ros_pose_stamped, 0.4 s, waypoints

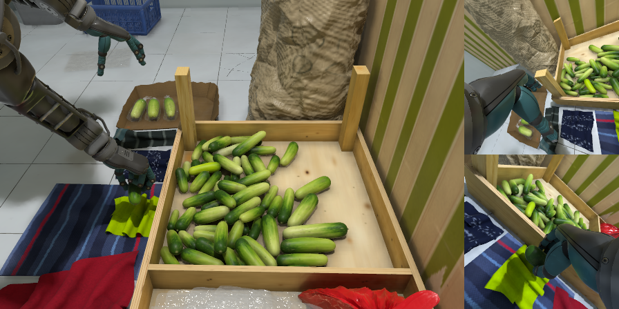R 61 -216 113, -10 4 -99, 90 -41 -11, 30, tips 15 23 125, 24 68 125, 6 67 125, -10 43 56. L 147 -19 361, 0 0 -100, -100 0 0, 96, tips 15 12 123, 21 -106 124, 4 -106 125, -13 -107 122. Base. Camera -94 -967 790, 41 66 -63, 84 -54 -3
right_pose: {position: {x: 0.0614, y: -0.2156, z: 0.1132}, orientation: {x: -0.840, y: -0.540, z: 0.028, w: 0.045}}
right_gripper: {position: 0.0296}
right_thumb: {thumb_x: 0.0150, thumb_y: 0.0228, thumb_z: 0.1245}
right_index: {index_x: 0.0239, index_y: 0.0678, index_z: 0.1255}
right_middle: {middle_x: 0.0063, middle_y: 0.0671, middle_z: 0.1252}
right_ring: {ring_x: -0.0100, ring_y: 0.0434, ring_z: 0.0560}
left_pose: {position: {x: 0.1469, y: -0.0192, z: 0.3609}, orientation: {x: 0.707, y: -0.707, z: 0.000, w: 0.000}}
left_gripper: {position: 0.0960}
left_thumb: {thumb_x: 0.0150, thumb_y: 0.0120, thumb_z: 0.1231}
left_index: {index_x: 0.0211, index_y: -0.1056, index_z: 0.1242}
left_middle: {middle_x: 0.0040, middle_y: -0.1062, middle_z: 0.1253}
left_ring: {ring_x: -0.0126, ring_y: -0.1069, ring_z: 0.1215}
base: {forward: 0.0000, left: 0.0000, turn_left: 0.000}

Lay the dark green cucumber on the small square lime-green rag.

right_pose: {position: {x: 0.0474, y: -0.2095, z: 0.0443}, orientation: {x: -0.820, y: -0.569, z: 0.033, w: 0.053}}
right_gripper: {position: 0.0152}
right_thumb: {thumb_x: 0.0167, thumb_y: 0.0417, thumb_z: 0.1203}
right_index: {index_x: 0.0227, index_y: 0.0591, index_z: 0.1234}
right_middle: {middle_x: 0.0056, middle_y: 0.0576, middle_z: 0.1215}
right_ring: {ring_x: -0.0100, ring_y: 0.0430, ring_z: 0.0560}
left_pose: {position: {x: 0.1483, y: -0.0191, z: 0.3611}, orientation: {x: 0.707, y: -0.707, z: 0.000, w: 0.000}}
base: {forward: 0.0001, left: -0.0001, turn_left: 0.000}
